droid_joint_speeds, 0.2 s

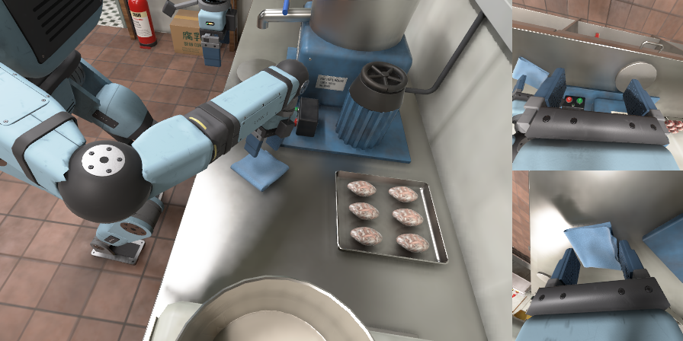R joints 75 24 -90 83 81 -103 102, 601 -147 50, -23 -26 -94, 62 70 -35, 65. L joints 74 23 -77 115 79 -102 89, 457 38 173, 0 0 -100, 0 100 0, 94. Torso joints 307. Camera 625 -619 576, -5 60 -80, 99 14 5

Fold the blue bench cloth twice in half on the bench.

[0.00, 0.02, 0.01, 0.02, -0.02, 0.03, 0.03, 0.31, 0.00, 0.00, 0.00, 0.00, 0.00, 0.00, 0.00, 0.00, 0.000]
